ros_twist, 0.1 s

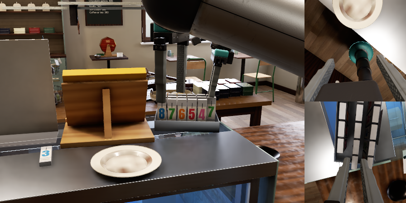R 440 -330 114, 14 6 -99, 42 -91 0, 19. L 398 50 205, 0 0 -100, 0 -100 0, 80. Camera 128 611 360, 47 -84 -27, -87 -49 0

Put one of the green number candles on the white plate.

right_twist: {linear: {x: 0.001, y: 0.006, z: -0.073}, angular: {x: 0.00, y: 0.00, z: 0.00}}
right_gripper: {position: 0.019}
left_twist: {linear: {x: 0.000, y: 0.000, z: 0.000}, angular: {x: 0.00, y: 0.00, z: 0.00}}
left_gripper: {position: 0.080}
